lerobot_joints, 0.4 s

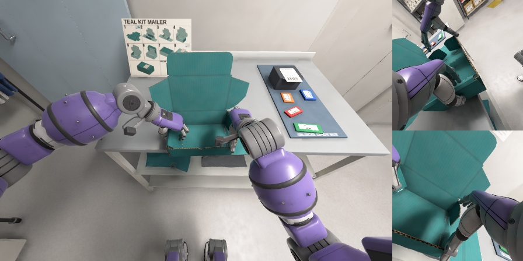R joints 28 16 -23 133 -8 -88 30, 452 -129 908, 21 -2 -98, 98 -6 21, 96, tips 17 -31 114, 21 113 121, 4 115 124, -13 114 120. L joints 73 45 -64 107 77 -62 -35, 445 86 870, 6 6 -100, -11 99 6, 35, tips 15 -22 124, 24 -72 125, 6 -73 125, -10 -41 65. Torso joints 451. Base. Head 0 54. Camera 150 0 1326, 58 0 -81, 0 -100 0
{"right_j1.pos": 28.0, "right_j2.pos": 16.1, "right_j3.pos": -23.0, "right_j4.pos": 133.1, "right_j5.pos": -8.1, "right_j6.pos": -87.8, "right_j7.pos": 29.8, "right_grip.pos": 100, "right_thumb_x.pos": 17.3, "right_thumb_y.pos": -31.1, "right_thumb_z.pos": 114.1, "right_index_x.pos": 21.5, "right_index_y.pos": 112.9, "right_index_z.pos": 121.2, "right_middle_x.pos": 3.9, "right_middle_y.pos": 115.1, "right_middle_z.pos": 124.0, "right_ring_x.pos": -13.3, "right_ring_y.pos": 114.1, "right_ring_z.pos": 119.7, "left_j1.pos": 72.5, "left_j2.pos": 45.4, "left_j3.pos": -63.7, "left_j4.pos": 106.6, "left_j5.pos": 77.1, "left_j6.pos": -62.2, "left_j7.pos": -34.6, "left_grip.pos": 37, "left_thumb_x.pos": 15.2, "left_thumb_y.pos": -22.5, "left_thumb_z.pos": 124.1, "left_index_x.pos": 23.9, "left_index_y.pos": -72.2, "left_index_z.pos": 125.0, "left_middle_x.pos": 6.5, "left_middle_y.pos": -73.0, "left_middle_z.pos": 125.1, "left_ring_x.pos": -10.0, "left_ring_y.pos": -40.7, "left_ring_z.pos": 65.2, "t1.pos": 451.4, "forward.pos": 0.0, "left.pos": 0.0, "turn_left.pos": 0.0, "pan.pos": 0.0, "tilt.pos": 54.5}

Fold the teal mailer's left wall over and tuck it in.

{"right_j1.pos": 26.2, "right_j2.pos": 16.4, "right_j3.pos": -23.2, "right_j4.pos": 131.6, "right_j5.pos": -9.0, "right_j6.pos": -84.5, "right_j7.pos": 30.6, "right_grip.pos": 100, "right_thumb_x.pos": 17.2, "right_thumb_y.pos": -31.7, "right_thumb_z.pos": 113.8, "right_index_x.pos": 21.4, "right_index_y.pos": 113.1, "right_index_z.pos": 121.6, "right_middle_x.pos": 4.0, "right_middle_y.pos": 114.7, "right_middle_z.pos": 123.7, "right_ring_x.pos": -13.4, "right_ring_y.pos": 114.2, "right_ring_z.pos": 119.6, "left_j1.pos": 72.5, "left_j2.pos": 45.3, "left_j3.pos": -63.7, "left_j4.pos": 106.5, "left_j5.pos": 77.1, "left_j6.pos": -62.2, "left_j7.pos": -34.7, "left_grip.pos": 30, "left_thumb_x.pos": 15.5, "left_thumb_y.pos": -25.3, "left_thumb_z.pos": 123.7, "left_index_x.pos": 23.3, "left_index_y.pos": -70.4, "left_index_z.pos": 124.9, "left_middle_x.pos": 6.5, "left_middle_y.pos": -70.9, "left_middle_z.pos": 124.8, "left_ring_x.pos": -10.0, "left_ring_y.pos": -40.8, "left_ring_z.pos": 60.3, "t1.pos": 451.4, "forward.pos": -0.1, "left.pos": -0.1, "turn_left.pos": 0.0, "pan.pos": 0.2, "tilt.pos": 54.4}
